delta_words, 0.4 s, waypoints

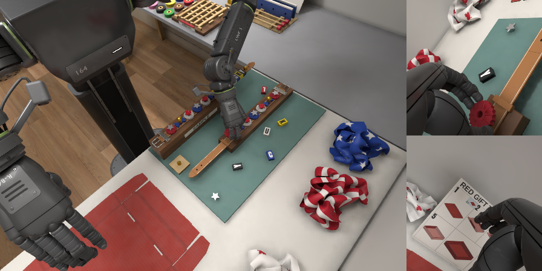R -198 322 91, 0 100 0, 67 0 -74, 81, tips 13 -10 103, 18 89 104, 3 89 105, -11 90 102, -24 88 86. L 26 647 441, 0 100 1, -40 -1 92, 29, tips 13 -18 104, 20 -60 105, 5 -60 105, -8 -34 49, -17 -34 44. Base. Camera 723, -8 83 55, 100 9 0

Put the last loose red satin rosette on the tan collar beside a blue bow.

R right 0 L right 4 down 5 near 3 ccw 2 close 15t501488498i499505499m500505498r500499499l500499498 B500500500
